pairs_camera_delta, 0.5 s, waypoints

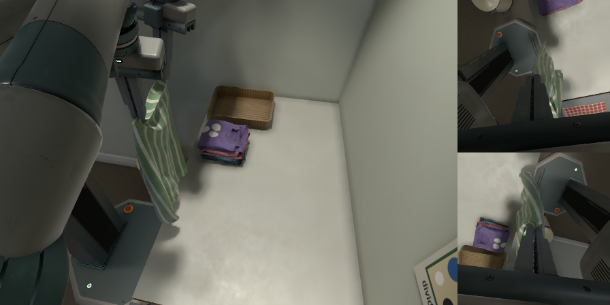R -186 -85 539, -11 50 86, -99 -9 -8, 3. L -159 -191 636, -17 71 69, 91 37 -16, 2. Base. Camera 772, -1 -67 -74

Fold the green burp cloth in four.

R: position x=-22 y=+0 z=+5 rotation rx=+0.6 ry=-1.6 rz=+0.6 grip=-1 | L: position x=-21 y=+1 z=+3 rotation rx=+0.0 ry=-2.1 rz=+0.5 grip=-2 | base forward=+0 left=+0 turn_left=+0.0
